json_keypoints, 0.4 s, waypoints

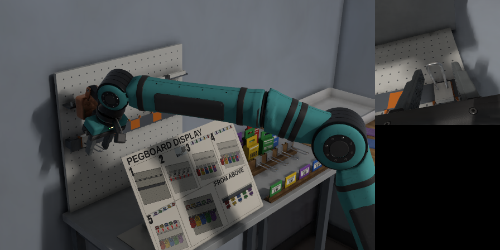R 769 518 1054, 47 8 -88, -16 99 1, 44. Camera -416 1041 1672, 75 -53 -40, -57 -82 0
{"arm": {"points": [713.0, 508.0, 1159.6, 774.1, 486.6, 1053.6, 763.6, 549.7, 1054.1]}}

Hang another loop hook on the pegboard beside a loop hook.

{"arm": {"points": [684.7, 489.9, 1203.3, 745.8, 468.4, 1097.4, 735.3, 531.5, 1097.9]}}
